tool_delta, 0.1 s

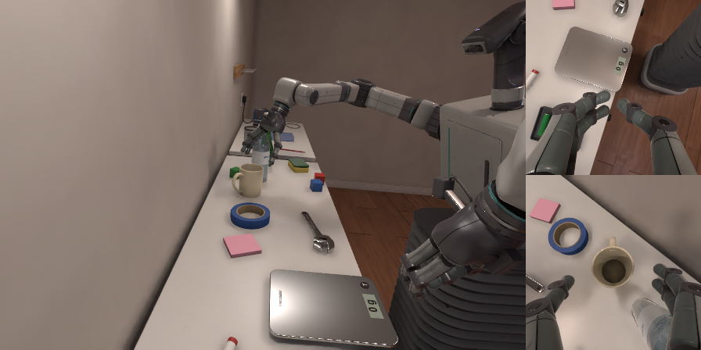R 9 310 975, -37 87 -34, -68 0 73, 111, tips 0 -64 146, 12 63 146, -12 63 146. L 247 274 341, -9 91 40, 98 0 22, 10, tips 0 14 146, 12 -12 146, -12 -12 146. Camera 446, 3 37 93, 100 -8 0

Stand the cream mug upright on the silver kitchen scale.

R496500516500500500501t500500500i500500500m500500500 L501500500500500500499t500500500i500500500m500500500
